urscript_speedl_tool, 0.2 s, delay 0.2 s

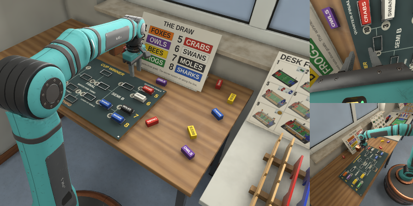R -89 681 882, -1 100 0, -56 0 -83, 42. Camera 1556, 0 71 70, 100 0 0

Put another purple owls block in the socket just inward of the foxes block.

speedl(in_tool([0.147, -0.094, 0.021, 0.00, 0.00, 0.00]), a=5)
rq_move(158)
